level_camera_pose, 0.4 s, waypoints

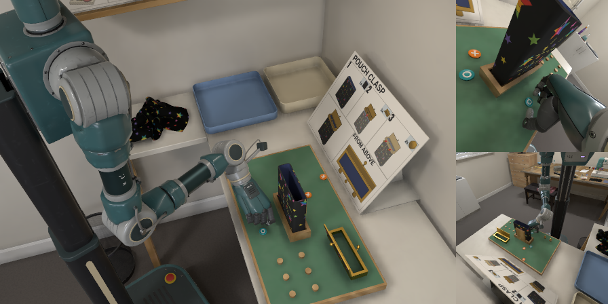R 0 1032 732, 0 100 0, 59 0 -81, 19, tips 17 23 106, 17 70 108, 6 43 74, -10 40 66, -22 39 60. Base. Camera 1066, -6 72 69, 100 9 0
R500758433500600500559500419019t500500500i500500500m500500500r500500500l500500500 B500500500

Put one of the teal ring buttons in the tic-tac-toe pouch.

R501761433m500500499r500501500
